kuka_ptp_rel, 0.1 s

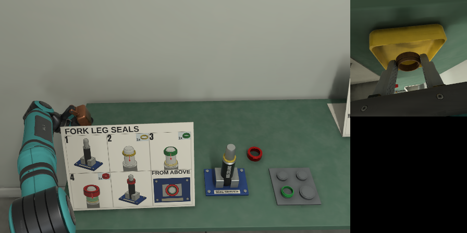R joints -102 16 97 -43 79 113, 66 720 41, 68 3 -73, -4 100 0, 40. Base. Camera 245 -181 1041, 12 68 -72, 98 -19 -2

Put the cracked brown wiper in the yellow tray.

PTP_REL {A1 -0.02, A2 0.05, A3 0.20, A4 -0.03, A5 -0.18, A6 0.20}
GRIP(30.1)
